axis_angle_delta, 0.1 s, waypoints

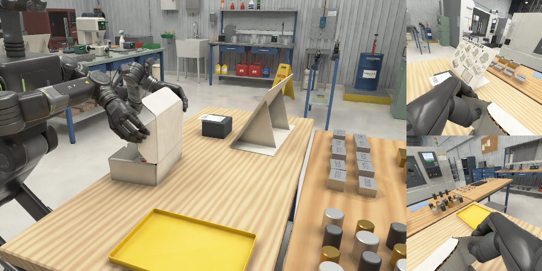R 576 -135 199, 66 22 -71, 39 -92 7, 2, tips 13 33 123, 19 47 124, 4 53 124, -12 61 121, -27 49 109. L 591 159 198, 63 -35 -69, -52 -85 -5, 9, tips 14 -31 124, 21 -52 125, 4 -57 125, -12 -70 122, -27 -53 109. Base. Camera 984 -952 538, -25 90 -36, 96 27 1

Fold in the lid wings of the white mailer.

right position: 0.3 -0.6 -0.1; rotation: 0.27 -0.22 0.94 5.2; gripper: 0.0; thumb: 0.5 2.2 -0.8; index: 0.0 -1.2 -0.5; middle: 0.1 -0.6 -0.3; ring: 0.0 -0.3 -0.1; little: 0.0 0.0 0.0
left position: -0.4 -0.5 0.0; rotation: 0.32 0.20 0.93 5.7; gripper: 0.0; thumb: 0.4 -2.5 -0.9; index: -0.1 0.9 -0.5; middle: 0.0 0.8 -0.3; ring: 0.0 0.4 -0.1; little: 0.0 -0.1 0.0
base: 0.0 0.1 -0.1
